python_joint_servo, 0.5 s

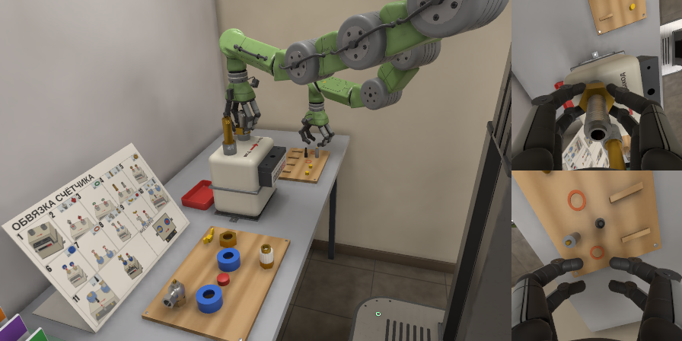R joints 37 21 2 68 144 111 127, 455 -481 745, 0 0 -100, 94 -34 0, 33, tips 18 -25 130, 18 24 131, -18 24 130, -18 -24 131. L joints -31 64 -5 40 138 123 150, 612 -123 946, -1 0 -100, -95 32 1, 27, tips 18 21 145, 18 -23 146, -18 -22 146, -18 23 146. Torso joints 737. Base. Camera 147 891 1370, 35 -81 -46, -93 -36 -7
right.servo_j([0.646, 0.368, 0.043, 1.189, 2.505, 1.945, 2.210])
right.gripper.move(0.033)
right.move_thumb(0.018, -0.025, 0.130)
right.move_index(0.018, 0.024, 0.131)
right.move_middle(-0.018, 0.024, 0.130)
right.move_ring(-0.018, -0.024, 0.131)
left.servo_j([-0.540, 1.111, -0.093, 0.702, 2.409, 2.141, 2.611])
left.gripper.move(0.027)
left.move_thumb(0.018, 0.021, 0.145)
left.move_index(0.018, -0.023, 0.146)
left.move_middle(-0.018, -0.022, 0.146)
left.move_ring(-0.018, 0.023, 0.146)
torso.move(0.737)
base.move(0.000, 0.000, 0.000)

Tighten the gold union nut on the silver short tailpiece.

right.move_index(0.018, 0.024, 0.130)
right.move_middle(-0.018, 0.025, 0.130)
right.move_ring(-0.018, -0.024, 0.130)
left.servo_j([-0.540, 1.108, -0.065, 0.668, 2.415, 2.132, 2.112])
left.gripper.move(0.012)
left.move_thumb(0.018, 0.001, 0.136)
left.move_index(0.018, 0.009, 0.131)
left.move_middle(-0.018, 0.009, 0.131)
left.move_ring(-0.018, -0.010, 0.130)
